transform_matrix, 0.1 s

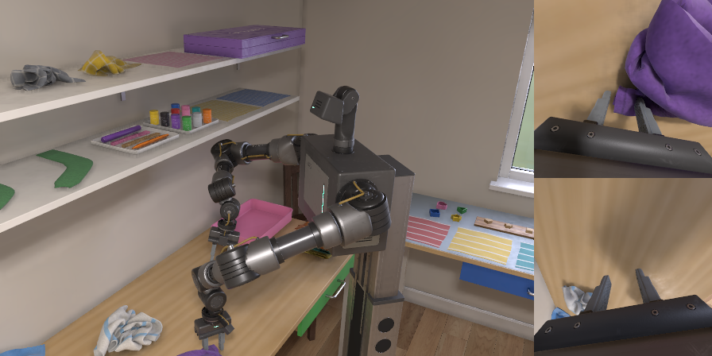R 412 -249 153, 24 11 -96, -94 28 -20, 44. L 480 73 23, 0 0 -100, 97 26 0, 42. Base. Camera 623 1336 1152, -22 -90 -38, -97 23 2
right matrix: -0.249 -0.939 0.237 0.412 -0.953 0.281 0.112 -0.249 -0.172 -0.198 -0.965 0.153; gripper: 0.044
left matrix: -0.258 0.966 0.003 0.480 0.966 0.258 -0.002 0.073 -0.003 0.002 -1.000 0.023; gripper: 0.042
base: 0.000 0.000 0.000

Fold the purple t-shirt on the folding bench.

left matrix: -0.259 0.966 0.004 0.480 0.966 0.259 -0.003 0.073 -0.004 0.003 -1.000 0.022
